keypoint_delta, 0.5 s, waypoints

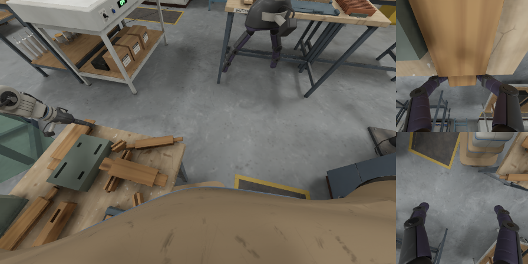R 152 240 359, 0 100 0, -99 0 -13, 126, tips 0 -74 146, 0 74 147. L -552 550 353, 10 95 30, -97 3 23, 55, tips 0 36 146, 0 -35 146. Base. Camera 572, 0 87 49, 100 0 0

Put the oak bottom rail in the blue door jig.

R500500500500500500500500500 L502440498510499498482502506t500489498i500516497 B500500499
